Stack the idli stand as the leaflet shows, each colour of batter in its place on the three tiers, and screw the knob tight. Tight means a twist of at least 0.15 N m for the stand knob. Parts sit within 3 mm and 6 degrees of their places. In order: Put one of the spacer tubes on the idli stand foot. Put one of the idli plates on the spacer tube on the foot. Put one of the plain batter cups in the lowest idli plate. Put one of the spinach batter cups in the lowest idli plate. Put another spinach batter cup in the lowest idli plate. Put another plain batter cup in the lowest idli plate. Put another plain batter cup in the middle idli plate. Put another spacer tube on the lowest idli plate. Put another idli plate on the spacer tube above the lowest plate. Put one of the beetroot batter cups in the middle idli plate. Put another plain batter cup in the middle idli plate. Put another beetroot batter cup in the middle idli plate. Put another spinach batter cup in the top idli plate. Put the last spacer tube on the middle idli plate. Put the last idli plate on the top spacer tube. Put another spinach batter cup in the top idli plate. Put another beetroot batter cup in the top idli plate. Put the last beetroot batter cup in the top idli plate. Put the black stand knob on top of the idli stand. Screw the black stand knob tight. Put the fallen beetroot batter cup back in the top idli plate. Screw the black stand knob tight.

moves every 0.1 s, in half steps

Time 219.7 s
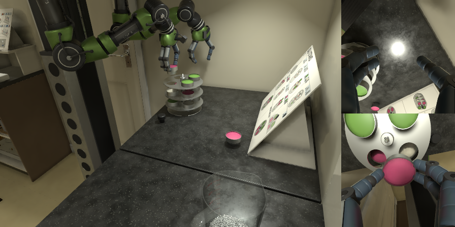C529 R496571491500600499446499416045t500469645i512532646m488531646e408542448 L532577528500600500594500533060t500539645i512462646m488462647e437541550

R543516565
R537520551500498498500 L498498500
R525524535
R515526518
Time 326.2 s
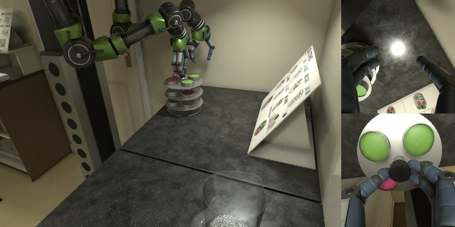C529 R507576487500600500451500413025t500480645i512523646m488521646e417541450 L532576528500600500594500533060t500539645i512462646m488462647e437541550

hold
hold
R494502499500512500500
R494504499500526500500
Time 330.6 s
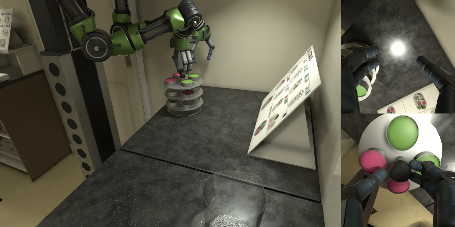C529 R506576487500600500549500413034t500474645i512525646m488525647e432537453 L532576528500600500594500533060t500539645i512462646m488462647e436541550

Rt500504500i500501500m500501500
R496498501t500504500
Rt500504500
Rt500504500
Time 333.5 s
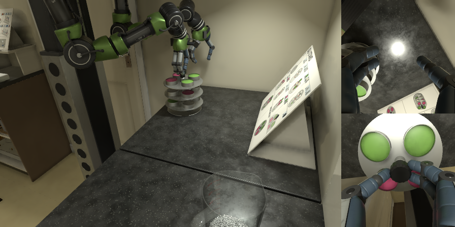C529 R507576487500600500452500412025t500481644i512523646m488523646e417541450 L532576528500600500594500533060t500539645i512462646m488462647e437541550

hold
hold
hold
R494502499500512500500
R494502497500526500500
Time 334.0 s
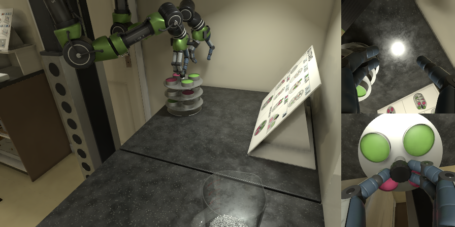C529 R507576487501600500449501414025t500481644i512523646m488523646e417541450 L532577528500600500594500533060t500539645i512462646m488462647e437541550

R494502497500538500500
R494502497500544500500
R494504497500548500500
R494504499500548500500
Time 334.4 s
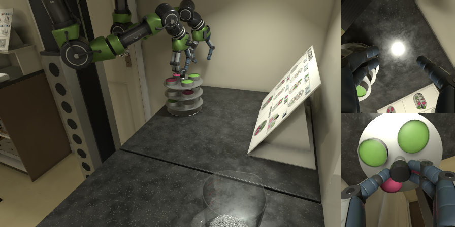C529 R507576487501600500431501428025t500481644i512523646m488523646e414542450 L532577528500600500594500533060t500539645i512462646m488462647e436541550

R492504499500546500500
R492504499500540502500m500493499
R492504499500528502500
hold
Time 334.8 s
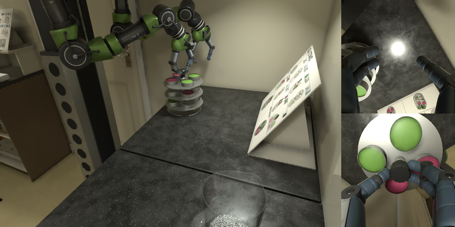C529 R507576487500600501416501446025t500480644i512523646m488523646e413542450 L532577528500600500594500533060t500539645i512462646m488462647e436541550

hold
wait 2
Rt500509498i500494499m500495499
Rt500503499i500498499m500498499
Rt500499500i500501500m500501500
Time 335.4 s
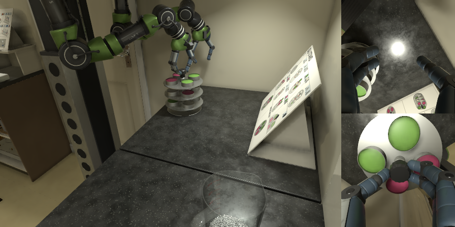C529 R507576487500600501415501448027t500479645i512523646m488523646e413542450 L532577528500600500594500533060t500539645i512462646m488462647e436541550

Rt500498500i500502500m500502500
Rt500498499i500504500m500504500
Rt500497499i500505500m500505500
R496500499t500493500
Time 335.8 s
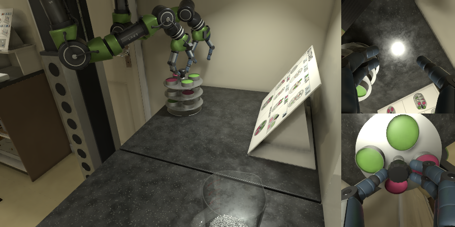C529 R507577487500600501415500448035t500475644i512527646m488527646e412542450 L532576528500600500594500533060t500539645i512462646m488462647e436541550

Rt500493501i500502501
R498498498500496500500t500495501
R496498501500476500500t500498501m500501501
R496498501500450500500
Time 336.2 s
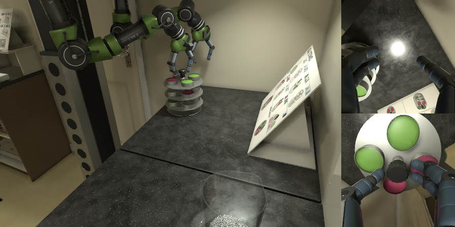C529 R506577487500600500418500442042t500469645i512529647m488529646e412542450 L532576528500600500594500533060t500539645i512462646m488462647e437541550

R496498501500422500500
R498498500500398498500
R498498500500380498500
R498496500500370500500
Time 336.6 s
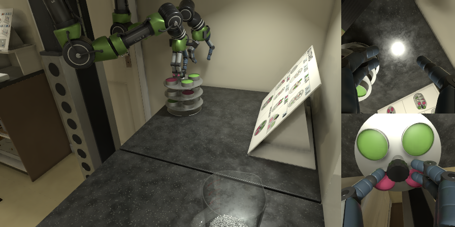C529 R506577487500600499463499407042t500469646i512529647m488529647e417541450 L532576528500600500594500533060t500539645i512462646m488462647e437541550

R498496500502368500500
R498494500502374500500
R498496500502390500500
R498496500502410502500
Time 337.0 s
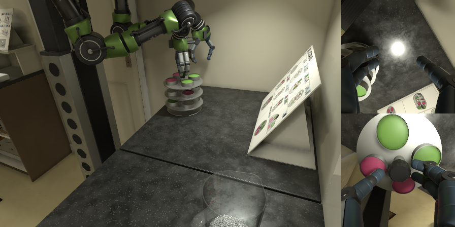C529 R506576487501600500531499405042t500469646i512529647m488529647e427539451 L532577528500600500594500533060t500539645i512462646m488462647e437541550

R498496500500440502500
hold
hold
Rt500505500i500496500m500495500
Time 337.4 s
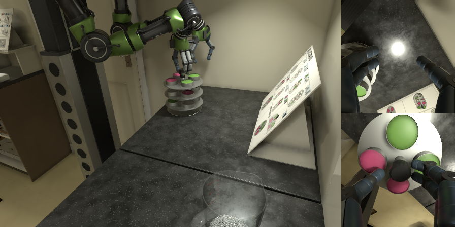C529 R506576487500600500549500413042t500469646i512528647m488529647e432537453 L532576528500600500594500533060t500539645i512462646m488462647e436541550

Ri500495500m500494500
Rt500506500i500495500m500494500
Rt500506500i500495500m500494500
Rt500506500i500500499m500494500
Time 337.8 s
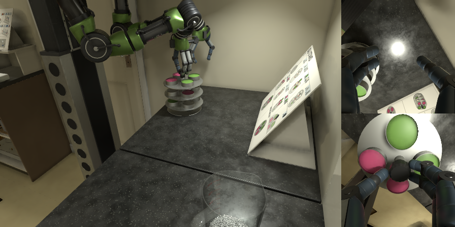C529 R506576487500600500549500413030t500477646i512524647m488523647e432537453 L532576528500600500594500533060t500539645i512462646m488462647e436541550

Rt500506500m500499500
Rt500503500i500501500m500500499
Rt500505498i500495499m500494498
Rt500509496i500490498m500489496
Rt500512495i500487497m500486496
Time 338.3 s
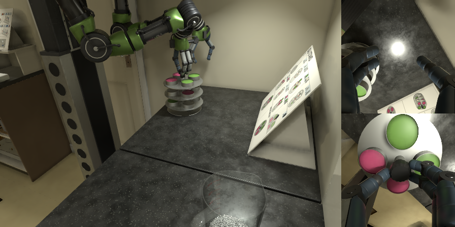C529 R506576487500600500549500413026t500480645i512524646m488522647e432537453 L532576528500600500594500533060t500539645i512462646m488462647e436541550

R498498500500502500500
R498500500500512500500t500508497i500492498m500491497
R498500498500526500500i500493498m500492498
R498502498500538500500
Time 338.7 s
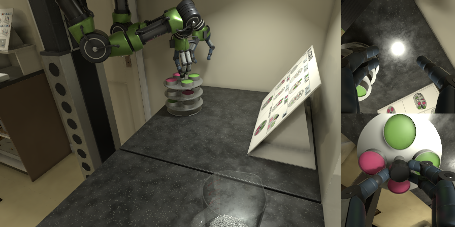C529 R506576487500600500541500409025t500479645i512523646m488521647e431538452 L532576528500600500594500533060t500539645i512462646m488462647e436541550

R498502498500546500500
R498502498500548500500
R498502500502550500500t500510497i500492498m500491498
R496502501502548498500t500511496m500490497
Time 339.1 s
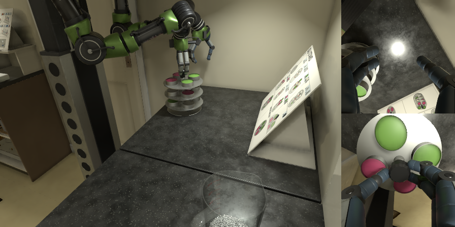C529 R506576487500600500515500401025t500479645i512523646m488521647e427539451 L532576528500600500594500533060t500539645i512462646m488462647e436541550

R496502501502542498500t500513496i500490498m500489497
R496502501500530500500
R496502499500516500500
Rm500490497
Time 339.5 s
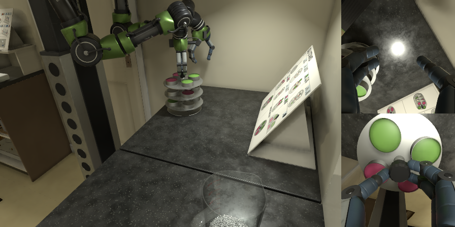C529 R506576487500600500499500400025t500480645i512523646m488520646e424540451 L532576528500600500594500533060t500539645i512462646m488462647e437541550

hold
hold
R496502501500512500500
R496502501500526500500
R496502499500538500500
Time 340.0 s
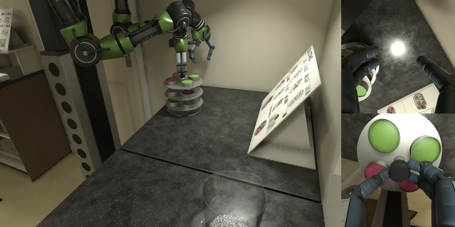C529 R506576487500600500493500400025t500480645i512523646m488521646e423540451 L532576528500600500594500533060t500539645i512462646m488462647e437541550

R496502499500544500500
R496502499500546500500
R496502499500548500500
R496502499500546500500
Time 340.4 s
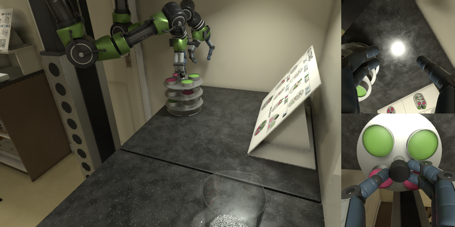C529 R506576487500600500468500405025t500479645i512522646m488520646e419541450 L532577528500600500594500533060t500539645i512462646m488462647e436541550

R496502499500542500500
R496502499500528500500
hold
R494502499500506500500
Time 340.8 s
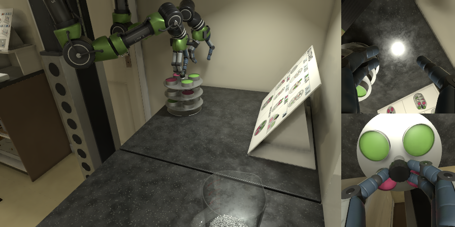C529 R507576487500600500451500413025t500479645i512522646m488520646e417541450 L532577528500600500594500533060t500539645i512462646m488462647e437541550

hold
hold
hold
R496502499500512500500
